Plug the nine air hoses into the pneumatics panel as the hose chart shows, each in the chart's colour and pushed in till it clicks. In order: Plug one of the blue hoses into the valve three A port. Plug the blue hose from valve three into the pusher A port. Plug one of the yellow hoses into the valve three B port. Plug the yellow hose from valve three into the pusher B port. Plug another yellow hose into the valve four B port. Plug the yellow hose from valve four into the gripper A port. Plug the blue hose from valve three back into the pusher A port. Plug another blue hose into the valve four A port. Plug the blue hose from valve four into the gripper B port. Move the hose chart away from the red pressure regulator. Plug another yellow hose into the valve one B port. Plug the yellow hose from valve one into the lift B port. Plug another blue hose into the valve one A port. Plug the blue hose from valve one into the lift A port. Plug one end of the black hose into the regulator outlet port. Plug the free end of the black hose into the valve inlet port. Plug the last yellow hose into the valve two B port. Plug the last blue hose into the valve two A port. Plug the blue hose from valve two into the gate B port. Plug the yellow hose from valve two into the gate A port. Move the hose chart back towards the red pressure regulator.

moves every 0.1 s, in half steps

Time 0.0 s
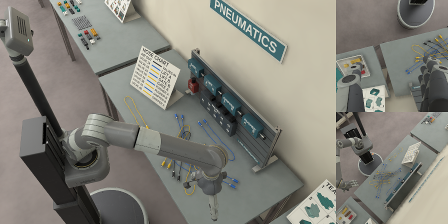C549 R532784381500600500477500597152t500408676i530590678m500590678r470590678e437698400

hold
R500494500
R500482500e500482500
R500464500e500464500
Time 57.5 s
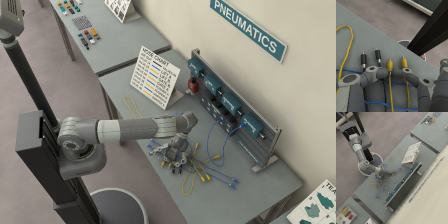C549 R494874471461574446412488547006t500479657i530622659m500509660r470622659e489753445

R498482500t500505499i500495504m500493497r500495504
R500462500t500506498i500497502m500492496r500494504
R500448500e497462488
R500452500t500507497i500505496m500490494r500497502
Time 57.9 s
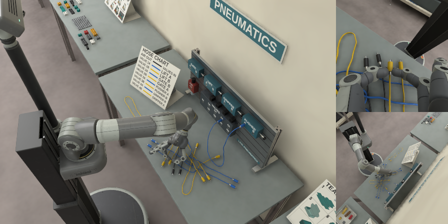C549 R494865471461575446412488546006t500480658i530614666m500509661r470616664e489747444

R500464500
R500480500t500508496i500504497m500488493r500498502
hold
Rt500509496m500487492r500498502
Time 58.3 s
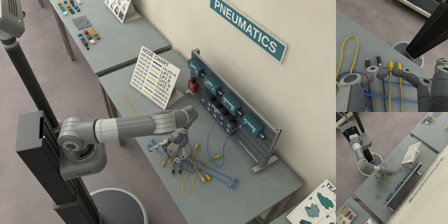C549 R494862471461574446412488546006t500480658i530617663m500509661r470614665e488743443

hold
Rt500510495i500499500m500485491r500498502
R500500500
R502498501500498500500t500511495m500484490
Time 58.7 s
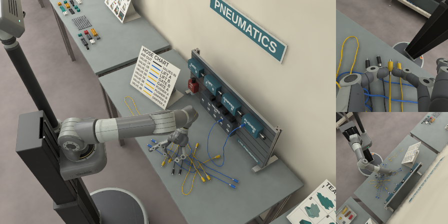C549 R494862471461574446412487546006t500480658i530616664m500509661r470613667e488744443

R503492505500492498500t500511494i500495504m500483489r500501499
R507482513499482494500i500493505m500482489
R512466526497468488500
R519452537498454482500t500512493i500497502m500481487r500498501e487450532
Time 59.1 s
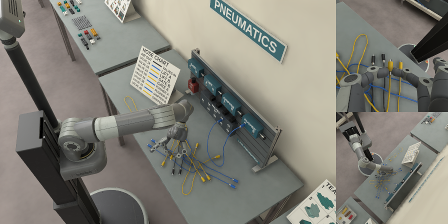C549 R497856475477576439404494529006t500480658i530610668m500509661r470614666e487739447

R522444540501446479500i500498501m500480487r500496502e485446524
R524440540503442479500e483442516
R524438540503440479500t500513492i500497502m500479485r500496503e482442510
R524438540506440480500e482444494
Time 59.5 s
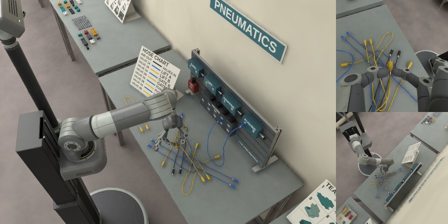C549 R503843484518578440402510484006t500480658i530608669m500509661r470609669e484726451

R524440540510440481500t500514491i500498501m500477484r500497502e484448475
R525440535512442481500e484452461
R526440533514442482500t500515491i500498501m500476483e486460442
R527440535515440486500t500516491i500498501r500498501e487468421
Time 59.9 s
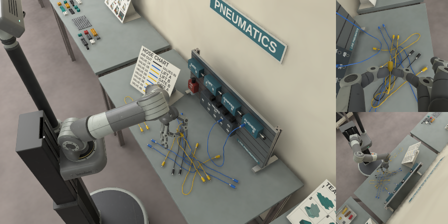C549 R509829493551578463421526444006t500480658i530606671m500509661r470606671e480716442

R529440534518440488500m500475482r500498501e486476405
R528440532520440487500e485490386
R528436532520440489500t500517489i500498501m500474480r500498501e482506371
R530434532520440491500e473518360
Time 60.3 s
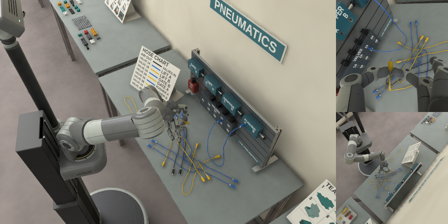C549 R516815501566575501456540420005t500481659i530604672m500509661r470604672e477713419

R535430533522442491500t500518489i500497502m500472479r500497501e466530356
R534426531522442491500e459538362
R534420531523442493500t500518488i500498501m500471478r500498501e452540376
R534414531525446492500
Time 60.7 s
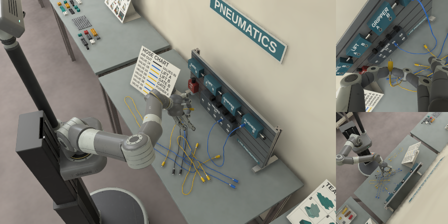C549 R522801509563569536490553415005t500481659i530602673m500509661r470601673e468719392

R534410529525452492500t500519487i500498501m500470476r500498501
R534406529525456492500e464512445
R531396528526464490500t500520487i500498501m500469475r500497502e470504460
R528386524528474487500
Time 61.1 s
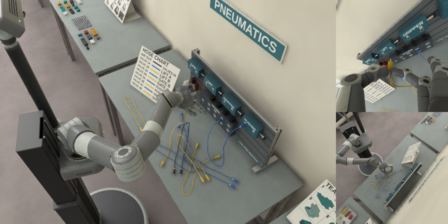C549 R529776517550554568523567429005t500481659i530599674m500509661r470599674e460719381

R521380520527486483500t500521486i500498501m500468474r500498501
R516378517524498480500e494528477
R513380513520506479500t500522485i500497501m500467472r500498501
R513378511515510478500
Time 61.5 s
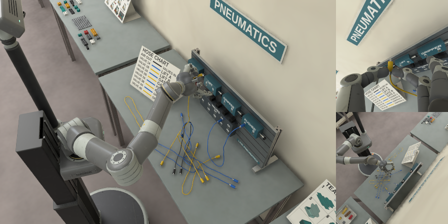C549 R532749521556536575535572440005t500481659i530597675m500509661r470597675e457720377

R509376512506512474500e500484510
R508376515497512472500i500499501m500466472r500498501e495456522
R510378514487510470500e480424536
R510378514478508468500e467408545
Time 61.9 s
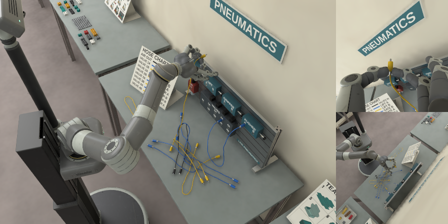C549 R534721524568526568545559433005t500481659i530596676m500509661r470596676e455709382

R508382515469508466500e463408552
R508386515461508466500e454406558
R508388515455506467500e446404568
R506388517453506466500e447414572
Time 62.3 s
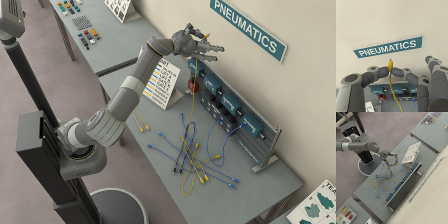C549 R536696527578527557552522418005t500481659i530595676m500509662r470595676e445688395

R506396515453508468500e459434569
R507410511459508473500
R506432509469504481500
R505458503481504488500
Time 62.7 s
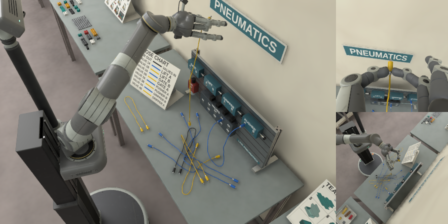C549 R537678529585527546550489414005t500481659i530595676m500509662r470595676e438677408

R502478500492502494500
R500492500
R500500500500500498500
hold
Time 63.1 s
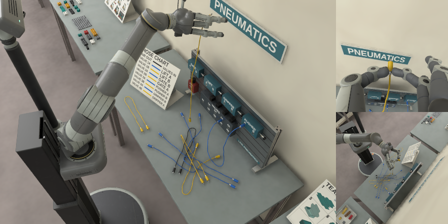C549 R538677529586526545549485414005t500481659i530595676m500509662r470595676e437675410

hold
hold
hold
hold
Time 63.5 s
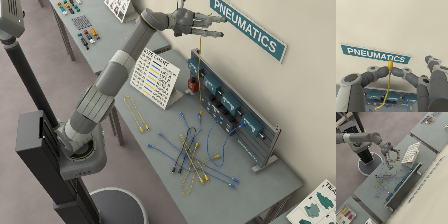C549 R538677529586526545549485414005t500481659i530595676m500509662r470595676e437675410

hold
hold
hold
hold
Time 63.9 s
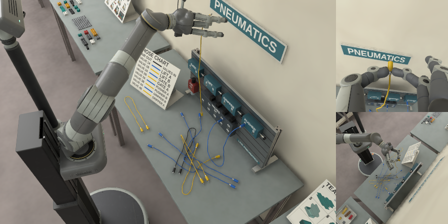C549 R538677529586526545549485414005t500481659i530595676m500509662r470595676e437675410

hold
hold
hold
hold
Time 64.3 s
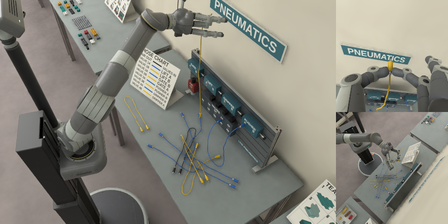C549 R538677529586526545549485414005t500481659i530595676m500509662r470595676e437675410

hold
hold
hold
hold
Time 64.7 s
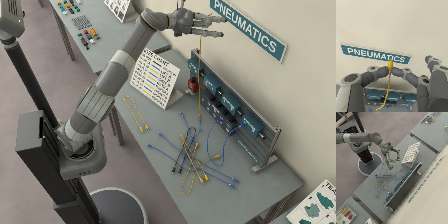C549 R538677529586526545549485414005t500481659i530595676m500509662r470595676e437675410

hold
hold
hold
hold
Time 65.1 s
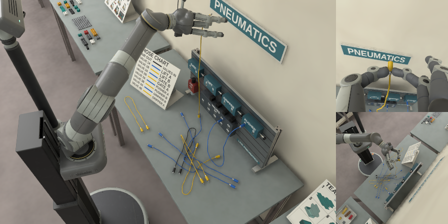C549 R538677529586526545549485414005t500481659i530595676m500509662r470595676e437675410

hold
hold
hold
hold
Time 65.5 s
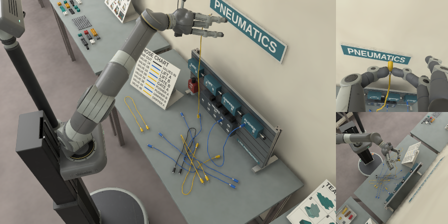C549 R538677529586526545549485414005t500481659i530595676m500509662r470595676e437675410

hold
hold
hold
hold
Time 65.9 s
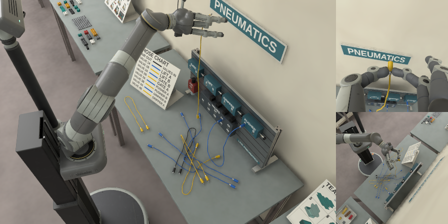C549 R538677529586526545549485414005t500481659i530595676m500509662r470595676e437675410

hold
hold
hold
hold
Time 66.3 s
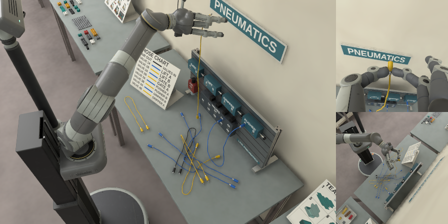C549 R538677529586526545549485414005t500481659i530595676m500509662r470595676e437675410

hold
hold
hold
hold
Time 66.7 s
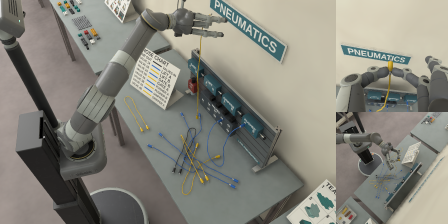C549 R538677529586526545549485414005t500481659i530595676m500509662r470595676e437675410

hold
hold
hold
hold
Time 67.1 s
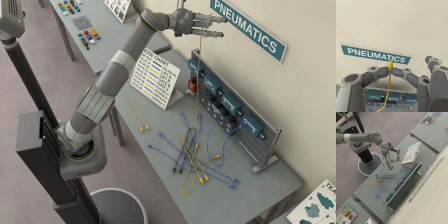C549 R538677529586526545549485414005t500481659i530595676m500509662r470595676e437675410

hold
hold
hold
hold
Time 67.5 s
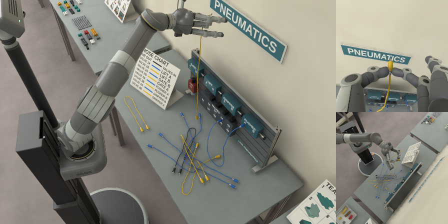C549 R538677529586526545549485414005t500481659i530595676m500509662r470595676e437675410

hold
hold
hold
hold
R503496485500502502500
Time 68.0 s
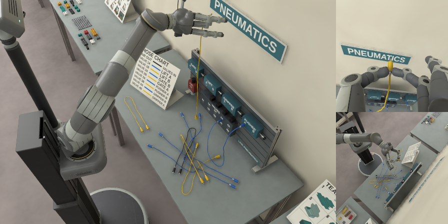C549 R538677529586526545549485414005t500481659i530595676m500509662r470595676e437675410

R505492468499504502500
R510486438497508503500
R518480409495510505500
R522472386494514508500
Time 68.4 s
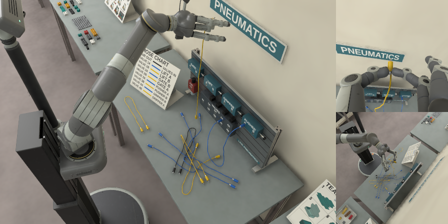C549 R540674516587529539545485412005t500481659i530595676m500509662r470595676e434676404

R526470368492516508500e485514452
R525476363490518509500e485516454
R527486362490520511500
R527500362492522510500
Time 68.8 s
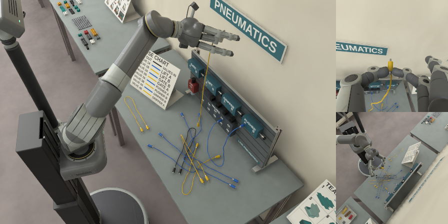C549 R545669486589537526534482408005t500481659i530595676m500509662r470595676e430680393

R527516362492524510500
R527530364491526513500
R526544368493526514500
R524560375493528514500
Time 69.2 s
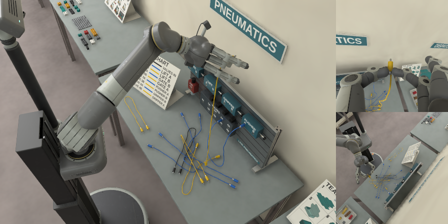C549 R550674459589544510521479404005t500481659i530595676m500509662r470595676e425682386

R524570377493528514500
R523572381495528514500e490506484
R522572386495528514500e495508487
R521566398495524512500
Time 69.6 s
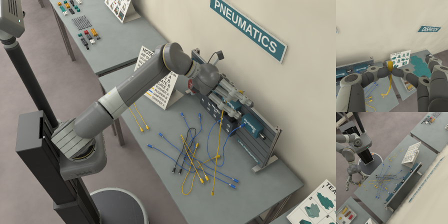C549 R556692428583554487501476403005t500481659i530595676m500509662r470595676e422683382

R517554418496520509500
R509536444497514507500
R505522468499508504500
R503510485
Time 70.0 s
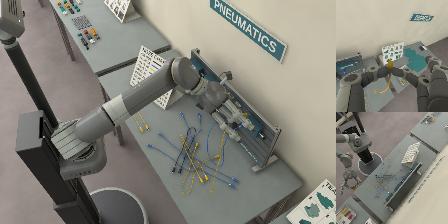C549 R559701415578558478492475404005t500481659i530595676m500509662r470595676e422684381

R501502498500502502500
hold
R499500502
hold
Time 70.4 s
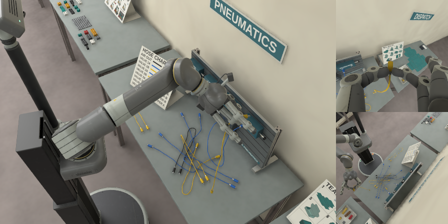C549 R559701414578559477491475404005t500481659i530595676m500509662r470595676e422684382

hold
hold
hold
hold
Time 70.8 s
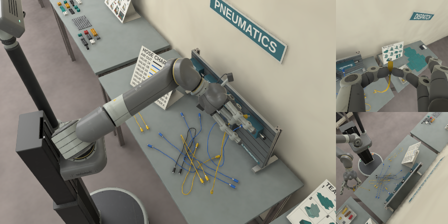C549 R559701414578559477491475404005t500481659i530595676m500509662r470595676e422684382

hold
hold
hold
hold
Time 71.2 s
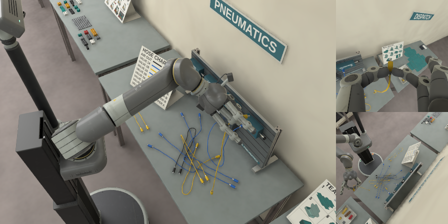C549 R559701414578559477491475404005t500481659i530595676m500509662r470595676e422684382

hold
hold
hold
hold
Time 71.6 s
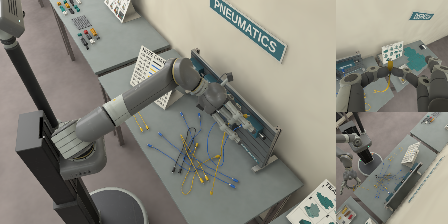C549 R559701414578559477491475404005t500481659i530595676m500509662r470595676e422684382

hold
hold
hold
hold
hold
